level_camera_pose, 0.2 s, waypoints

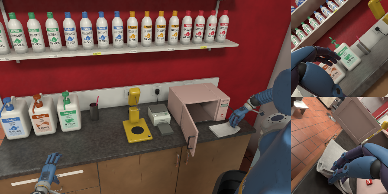R 681 929 1223, -19 98 -6, -93 -20 -29, 3, tips 14 30 144, 24 48 143, 6 48 143, -11 43 138. L -441 895 767, -5 65 76, 4 76 -65, 116, tips 15 27 139, 23 -111 142, 6 -111 142, -10 -112 137. Camera 1821, 1 50 87, 100 -3 0
R670732556481598494407480471003t500500500i500500500m500500500r500500500 L390724442495565576504576435116t500500500i500500500m500500500r500500500

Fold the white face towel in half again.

R670732556481598494407480471030t501486500i500518499m500518499r500522500
